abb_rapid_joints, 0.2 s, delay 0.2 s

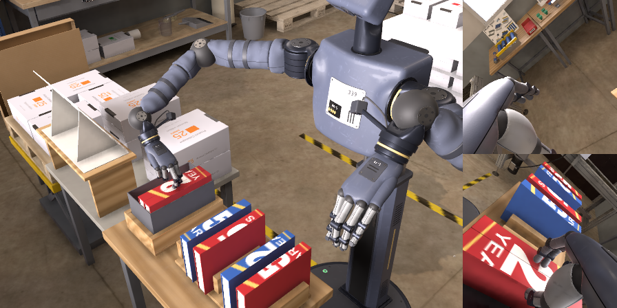R joints 87 62 -112 74 139 -66 -99, 506 -359 188, 0 4 -100, -3 100 4, 40, tips 15 19 124, 24 74 125, 7 74 125, -10 41 60, -21 40 54. L joints 89 68 -50 104 78 -97 30, 512 373 526, 0 0 -100, -100 0 0, 96, tips 15 12 123, 21 -106 124, 4 -106 125, -13 -107 122, -28 -104 102. Torso joints 808. Camera 1058 778 1142, -47 -67 -57, -80 60 -6
T_ROB_R: MoveAbsJ [87.2,61.8,-111.7,74.1,138.9,-66.1,-98.6], vmax, fine, tool0;
T_ROB_R: g_MoveTo 40.4;
T_ROB_R: Set_thumb [15.0,18.8,124.0];
T_ROB_R: Set_index [23.6,74.1,125.4];
T_ROB_R: Set_middle [6.7,74.3,125.3];
T_ROB_R: Set_ring [-9.7,41.4,60.4];
T_ROB_R: Set_little [-21.4,39.5,54.5];
T_ROB_L: MoveAbsJ [88.9,68.0,-49.7,103.7,78.0,-97.2,30.0], vmax, fine, tool0;
T_ROB_L: g_MoveTo 96.0;
T_ROB_L: Set_thumb [15.0,12.0,123.1];
T_ROB_L: Set_index [21.1,-105.7,124.2];
T_ROB_L: Set_middle [4.0,-106.2,125.3];
T_ROB_L: Set_ring [-12.5,-106.9,121.5];
T_ROB_L: Set_little [-28.1,-104.4,102.2];
Set_torso [807.7];

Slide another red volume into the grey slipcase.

T_ROB_R: MoveAbsJ [91.8,62.7,-111.4,80.2,134.4,-65.9,-90.5], vmax, fine, tool0;
T_ROB_R: g_MoveTo 40.7;
T_ROB_R: Set_thumb [15.0,19.0,123.9];
T_ROB_R: Set_index [23.5,74.8,125.3];
T_ROB_R: Set_middle [6.7,75.0,125.2];
T_ROB_R: Set_ring [-9.8,40.7,64.6];
T_ROB_R: Set_little [-21.7,39.4,58.4];
T_ROB_L: MoveAbsJ [88.9,68.0,-49.7,103.6,78.0,-97.2,30.0], vmax, fine, tool0;
